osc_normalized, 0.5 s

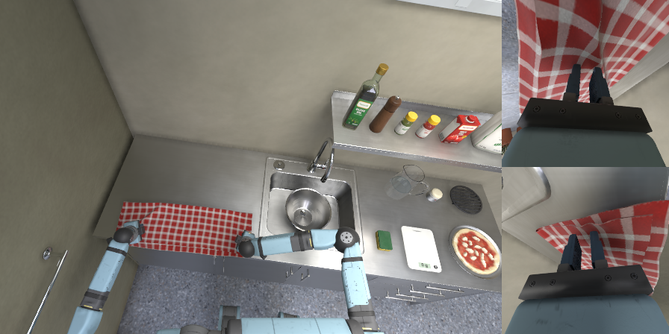R 508 157 935, 50 7 -86, -84 30 -46, 18. L 483 661 934, 50 1 -87, 82 31 48, 18. Camera 91 201 2255, 53 -2 -85, 11 -99 9

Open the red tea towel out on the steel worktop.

[-0.168, -0.040, 0.000, 0.000, 0.000, 0.000, 0.60, -0.060, -0.030, 0.003, 0.000, 0.000, 0.000, 0.60]
